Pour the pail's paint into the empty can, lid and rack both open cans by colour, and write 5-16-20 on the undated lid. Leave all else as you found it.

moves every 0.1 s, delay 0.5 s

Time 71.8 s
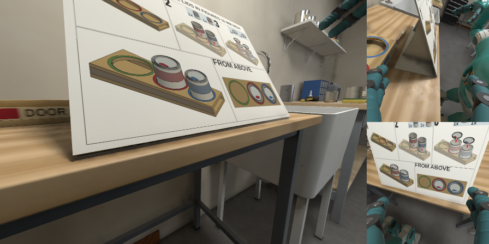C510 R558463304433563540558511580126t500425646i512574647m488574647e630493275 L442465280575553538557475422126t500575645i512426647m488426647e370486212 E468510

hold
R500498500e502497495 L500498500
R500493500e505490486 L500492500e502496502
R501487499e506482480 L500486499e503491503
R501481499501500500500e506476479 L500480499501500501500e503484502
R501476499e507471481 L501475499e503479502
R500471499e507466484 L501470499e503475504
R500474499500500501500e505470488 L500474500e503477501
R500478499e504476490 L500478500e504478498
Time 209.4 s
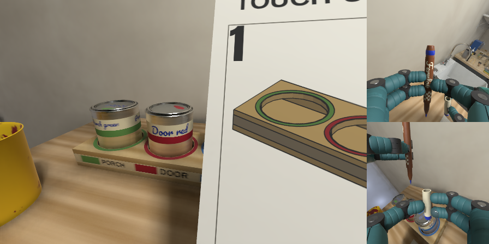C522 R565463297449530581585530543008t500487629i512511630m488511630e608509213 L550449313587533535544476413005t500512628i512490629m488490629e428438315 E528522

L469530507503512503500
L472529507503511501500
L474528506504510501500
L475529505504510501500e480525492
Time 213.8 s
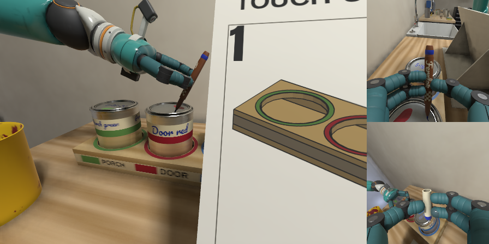C522 R565463297449530581585530543008t500487629i512512630m488512630e608509213 L505507316590541487485500401005t500512628i512490630m488490629e383469300 E528522

L500501504
L502501504
L504501504
L505501503
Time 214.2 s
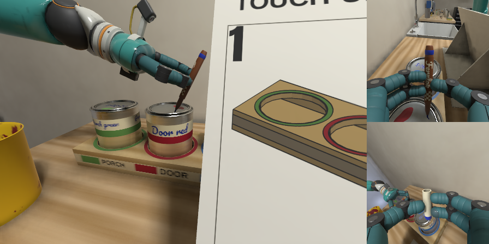C522 R565463297449530581585530543008t500487629i512512630m488512630e608509213 L504507317590541487486500401005t500512628i512490630m488490629e382469299 E528522

L505500500
L504500498
L503500496
L502501496
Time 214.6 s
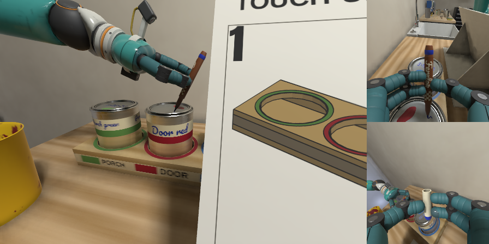C522 R565463297449530581585530543008t500487629i512512630m488512630e608509213 L504507318590541487486500401005t500512628i512490630m488490629e383469300 E528522

L500501497
L499500498
L499498499
L499497498
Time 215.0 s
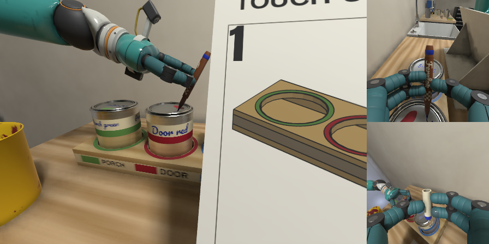C522 R565463297449530581585530543008t500487629i512512630m488512630e608509213 L506507318590541487486500401005t500512628i512490630m488490629e384470301 E528522

L495497496
L491499495
L493502497
L497504499
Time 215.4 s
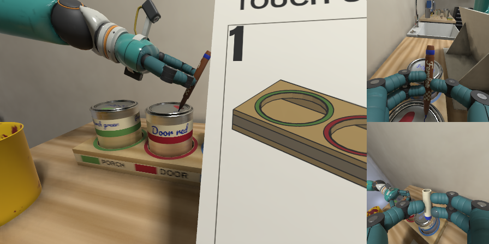C522 R565463297449530581585530543008t500487629i512512630m488512630e608509213 L506506317590541487485500401005t500512628i512490630m488490630e384469301 E528522

L499503502
L498502504e500497500
L497502504
L497502504
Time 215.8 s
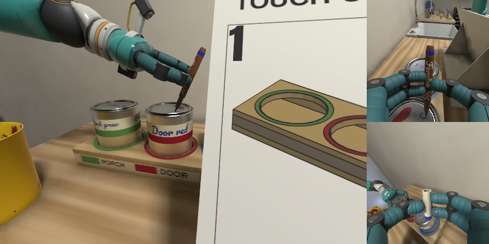C522 R565463297449530581585530543008t500487629i512512630m488512630e609509213 L503506316590541487486500401005t500512628i512490630m488490630e381468298 E528522

L498502503
L499501503
L499499502
L499497502
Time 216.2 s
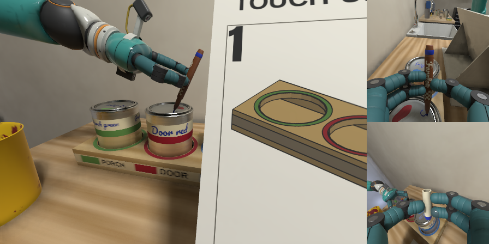C522 R565463297449530581585530543008t500487629i512512630m488512630e608509213 L503506316591540487485500401005t500512628i512490630m488490630e381468298 E528522

L502497504
L505499505
L504503503
L501504502
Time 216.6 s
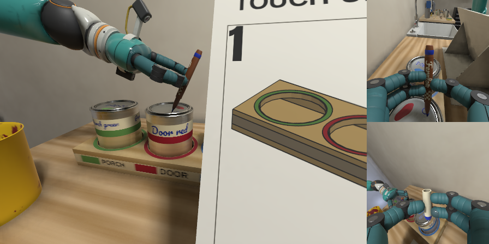C522 R565463297449530581585530543008t500487629i512512630m488512630e608509213 L502506317590541487486500401005t500512628i512490630m488490630e381467298 E528522

R500500500t500515487m500489495 L499503502
L497502503
L497502504
hold
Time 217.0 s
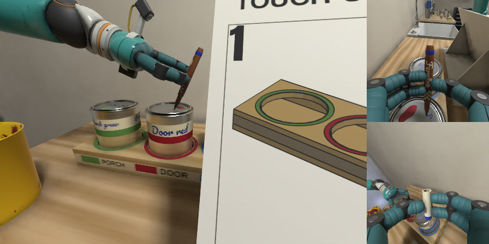C522 R565463297449530581585530543008t500487629i512512630m488512630e608509213 L503506318590541487485500401005t500512628i512490630m488490630e382468299 E528522

L499499501
L499497501
L496497500
L493499498
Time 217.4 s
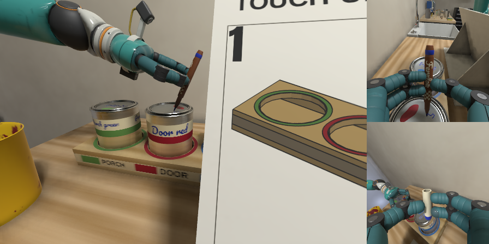C522 R565463297449530581585530543008t500487629i512512630m488512630e608509213 L503506320590540487486500401005t500512628i512490630m488490630e382468299 E528522

L494503498
L498504500
L502503502
L505502503
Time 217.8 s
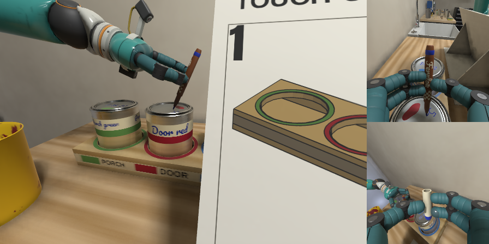C522 R565463297449530581585530543008t500487629i512512630m488512630e608509213 L502506320590541487486500401005t500512628i512490630m488490630e381468298 E528522

L506501503
L505501503
L505501503
L505500503
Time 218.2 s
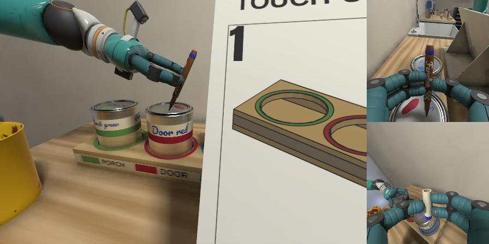C522 R565463297449530581585530543008t500487629i512512630m488512630e609509213 L501507320590541487486500401005t500512628i512490630m488490630e381468298 E528522

L503500503
hold
L501498500t500486489i500513491m500508496
L501496500
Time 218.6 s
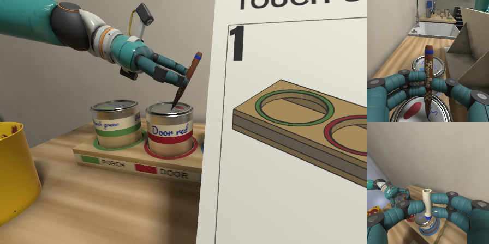C522 R565463297449530581585530543008t500487629i512512630m488512630e609509213 L503507321590541487485500401005t500512628i512489630m488490629e383469300 E528522

hold
hold
hold
L491500500
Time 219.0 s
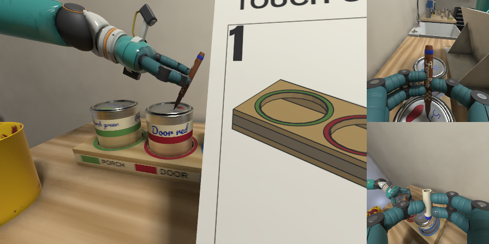C522 R565463297449530581585530543008t500487629i512512630m488512630e609509213 L504506322590541487486500401005t500512628i512490630m488490630e383469300 E528522

L483500501
L487502500
L496504500
L501504499
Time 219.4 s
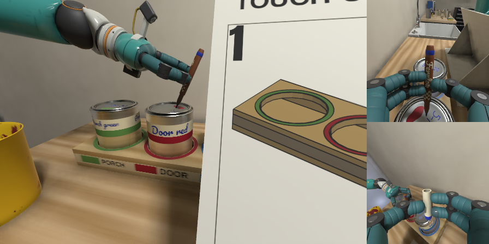C522 R565463297449530581585530543008t500487629i512512630m488512630e608509213 L504506322590541487486500401005t500512628i512490630m488490630e383469300 E528522

L502502498e499505500
L502501497
L504501498
L505501500
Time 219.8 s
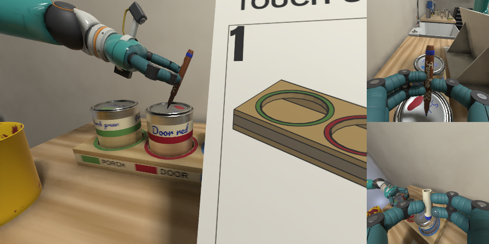C522 R565463297449530581585530543008t500487629i512512630m488512630e609509213 L499506322590541487486500401005t500512628i512490630m488490630e380468297 E528522

L506501502
L506500503
L505500503
L503501503
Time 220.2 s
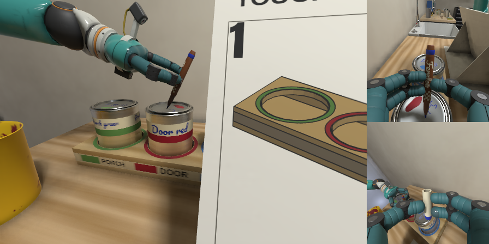C522 R565462297449530581585530543008t500487629i512512630m488512630e609508213 L500506321590541487485500401005t500512628i512490630m488489629e381469298 E528522

L502500504
L501500504
L499501503
L497501503
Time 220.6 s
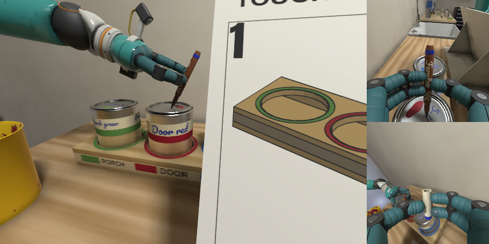C522 R565462297449530581585530543008t500487629i512512630m488512630e609508213 L502506322590541487485500401005t500512628i512489630m488490629e382470299 E528522

L496501502
L496501500
L496501498
L496501497
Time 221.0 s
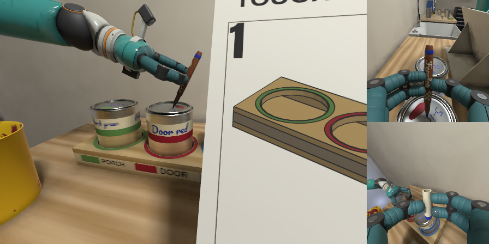C522 R565462297449530581585530543008t500487629i512512630m488512630e609508213 L503506323590541487486500401005t500512628i512489630m488490629e383471300 E528522

L498501496
L500502496
L501502496
L503501497
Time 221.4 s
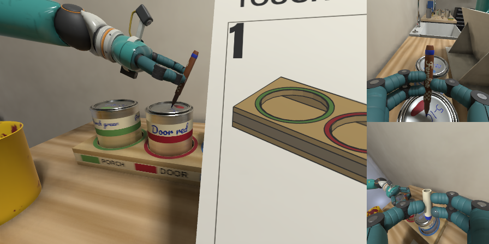C522 R565462297449530581585530543008t500487629i512512630m488512630e609508213 L501506323590541487486500401005t500512628i512489630m488489629e382471299 E528522

L504501498
L503501499
L502500500
L501498500
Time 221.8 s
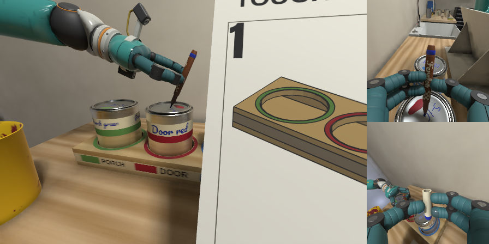C522 R565462297449530581585530543008t500487629i512512630m488512630e609508213 L501506322590541487486501401005t500511628i512490629m488489629e381470299 E528522

L500497501
L496497504
L493498506
L494502505
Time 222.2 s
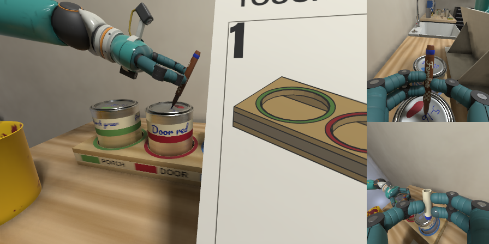C522 R565462297449530581585530543008t500487629i512512630m488512630e609508213 L502506322590541487485500401005t500511628i512489629m488489629e382470299 E528522

L498504503
L499503502
L498502503
L498502503
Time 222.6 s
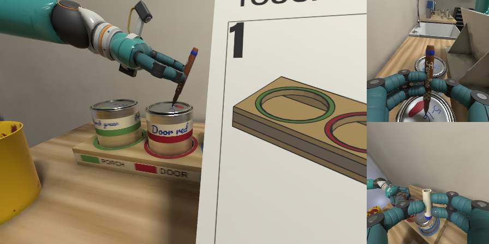C522 R565462297449530581585530543008t500487629i512512630m488512630e609508213 L501505323590541487485500401005t500511628i512489629m488489629e381470299 E528522

L498501502
L499500502t500486489i500512493m500508497
L499498501
L497497500
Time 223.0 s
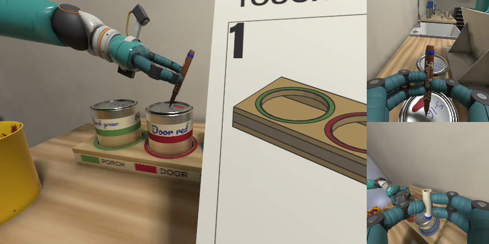C522 R565462297449530581585530543008t500487629i512512630m488512630e609508213 L500506324591540487485500401005t500511628i512489629m488489629e381471298 E528522

L496498500
L497502500
L499504500
L498503500
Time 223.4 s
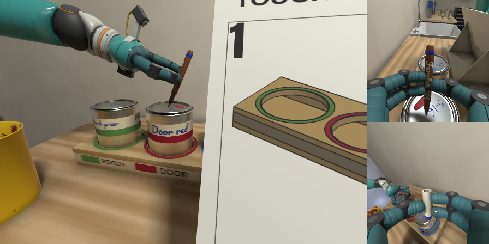C522 R565462297449530581585530543008t500487629i512512630m488512630e609508213 L499506325590541487486500401005t500511628i512489629m488489630e381471298 E528522

L497502500
L496502500
L496502502e498505498
L497502504
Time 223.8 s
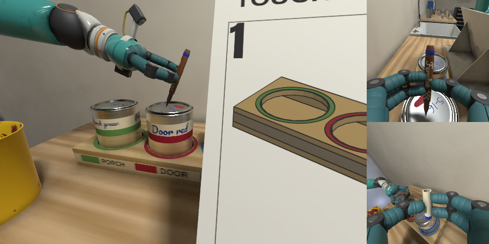C522 R565462297449530581585530543008t500487629i512512630m488512630e609508213 L498506325590541487485500401005t500511628i512489629m488489630e380470298 E528522

L499502504
L502502504
L504502503
L504501502
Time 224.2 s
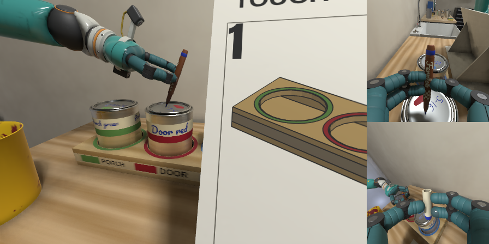C522 R565463297449530581585530543008t500487629i512512630m488512630e609508213 L497506325590540487485500401005t500511628i512489629m488489630e379471297 E528522

L504501501
L504501500
L505500500
L505500500
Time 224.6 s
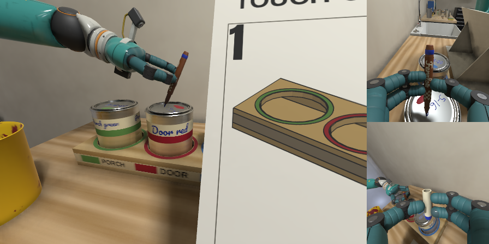C522 R565463297449530581585530543008t500487629i512512630m488512630e609508213 L497506326590541487486500401005t500511628i512489630m488489630e380472297 E528522

L504501500
L503501499
L503500499
hold
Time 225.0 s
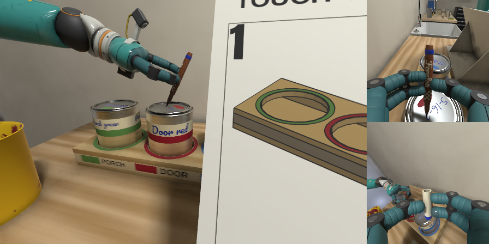C522 R565463297449530581585530543008t500487629i512512630m488512630e609508213 L499506327590541487486500401005t500511628i512489630m488489630e381473299 E528522

L500501500
L498501502
L497501504
Ri500489495 L497501505
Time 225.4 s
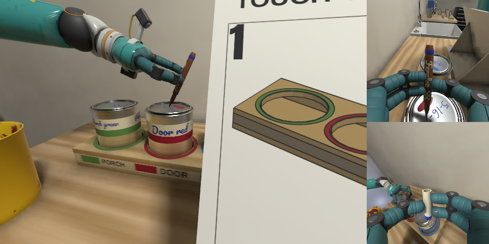C522 R565463297449530581585530543008t500487629i512512630m488512630e609508213 L501506326590541487486500401005t500511628i512489630m488489630e382473299 E528522

L497501504
L498501503
hold
L499499501
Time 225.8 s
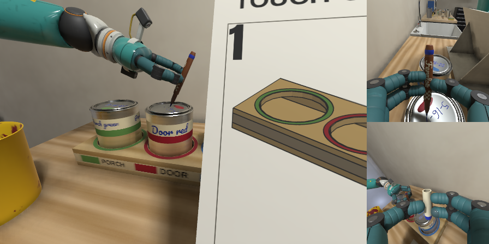C522 R565463297449530581585530543008t500487629i512512630m488512630e609508213 L500506327590541487485500401005t500511628i512489630m488489630e382473299 E528522

L499497501
L500497501
hold
hold
